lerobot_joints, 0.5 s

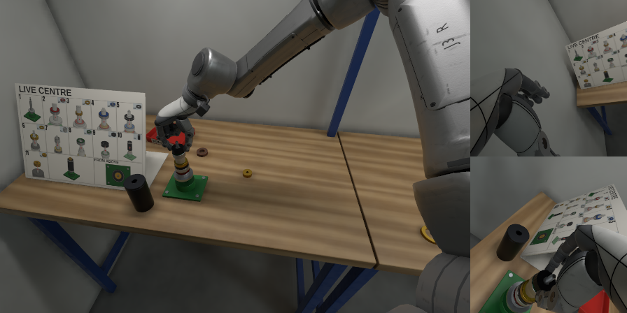R joints 118 48 -136 99 -4 16 117, 635 -47 167, -1 -1 -100, 47 88 -1, 16, tips 15 29 134, 17 73 135, 7 48 68, -12 46 60. L joints 17 108 30 104 106 -94 26, 460 522 501, 0 0 -100, -100 0 0, 104, tips 9 10 133, 25 -112 135, 7 -113 135, -11 -113 131. Torso joints 711. Base. Head -20 41. Camera 134 -28 557, 70 -26 -66, -34 -94 0
{"right_j1.pos": 118.4, "right_j2.pos": 47.5, "right_j3.pos": -136.3, "right_j4.pos": 98.9, "right_j5.pos": -3.7, "right_j6.pos": 15.8, "right_j7.pos": 116.8, "right_grip.pos": 15, "right_thumb_x.pos": 15.0, "right_thumb_y.pos": 28.8, "right_thumb_z.pos": 133.6, "right_index_x.pos": 16.6, "right_index_y.pos": 72.8, "right_index_z.pos": 134.5, "right_middle_x.pos": 6.9, "right_middle_y.pos": 48.3, "right_middle_z.pos": 67.8, "right_ring_x.pos": -11.5, "right_ring_y.pos": 46.1, "right_ring_z.pos": 60.4, "left_j1.pos": 16.6, "left_j2.pos": 107.8, "left_j3.pos": 29.6, "left_j4.pos": 103.7, "left_j5.pos": 105.7, "left_j6.pos": -94.1, "left_j7.pos": 26.1, "left_grip.pos": 100, "left_thumb_x.pos": 8.8, "left_thumb_y.pos": 9.9, "left_thumb_z.pos": 133.1, "left_index_x.pos": 24.9, "left_index_y.pos": -112.5, "left_index_z.pos": 134.8, "left_middle_x.pos": 6.5, "left_middle_y.pos": -112.6, "left_middle_z.pos": 135.3, "left_ring_x.pos": -11.4, "left_ring_y.pos": -113.2, "left_ring_z.pos": 131.3, "t1.pos": 710.9, "forward.pos": 0.0, "left.pos": 0.0, "turn_left.pos": 0.0, "pan.pos": -20.1, "tilt.pos": 41.5}

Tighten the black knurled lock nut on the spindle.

{"right_j1.pos": 133.0, "right_j2.pos": 34.8, "right_j3.pos": -145.9, "right_j4.pos": 118.2, "right_j5.pos": 42.4, "right_j6.pos": -24.5, "right_j7.pos": 131.0, "right_grip.pos": 1, "right_thumb_x.pos": 16.8, "right_thumb_y.pos": 45.6, "right_thumb_z.pos": 128.9, "right_index_x.pos": 18.2, "right_index_y.pos": 59.8, "right_index_z.pos": 131.4, "right_middle_x.pos": 6.9, "right_middle_y.pos": 48.1, "right_middle_z.pos": 67.8, "right_ring_x.pos": -11.6, "right_ring_y.pos": 46.1, "right_ring_z.pos": 60.3, "left_j1.pos": 16.5, "left_j2.pos": 107.8, "left_j3.pos": 29.6, "left_j4.pos": 103.7, "left_j5.pos": 105.7, "left_j6.pos": -94.0, "left_j7.pos": 26.0, "left_grip.pos": 100, "left_thumb_x.pos": 8.8, "left_thumb_y.pos": 9.9, "left_thumb_z.pos": 133.1, "left_index_x.pos": 24.9, "left_index_y.pos": -112.5, "left_index_z.pos": 134.8, "left_middle_x.pos": 6.5, "left_middle_y.pos": -112.6, "left_middle_z.pos": 135.3, "left_ring_x.pos": -11.4, "left_ring_y.pos": -113.2, "left_ring_z.pos": 131.3, "t1.pos": 710.8, "forward.pos": 0.0, "left.pos": -0.1, "turn_left.pos": 0.0, "pan.pos": -20.1, "tilt.pos": 41.5}
